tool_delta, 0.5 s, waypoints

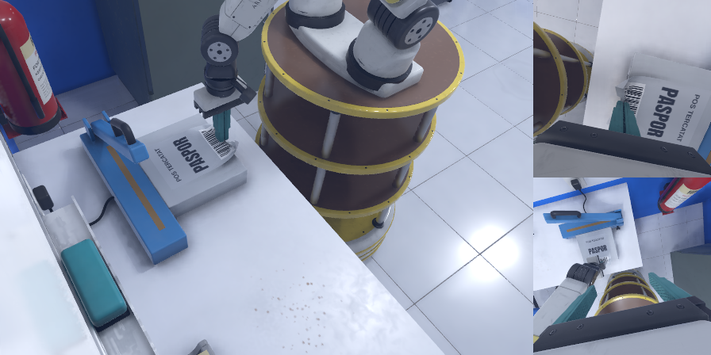R -119 407 867, 0 100 0, -57 0 82, 110. L -54 789 755, 0 100 0, -82 0 -57, 1. Camera 856, 5 78 62, 100 -7 0

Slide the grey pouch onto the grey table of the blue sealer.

R500500500 L499548499500500500499
